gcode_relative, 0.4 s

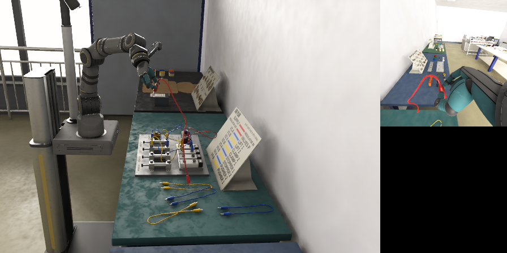R 399 -426 506, 60 -23 -76, -35 -94 1, 3, tips 15 28 90, 16 48 91, 6 38 53. Base. Camera 416 -1538 832, 9 92 -39, 100 -8 6

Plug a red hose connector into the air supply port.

G91 G1 X-18.7 Y53.3 Z57.4 A-3.4 B-8.0 C-3.4 S0.0
M100 (thumb) 0.7 0.5 0.1
M100 (index) 0.6 -1.1 0.0
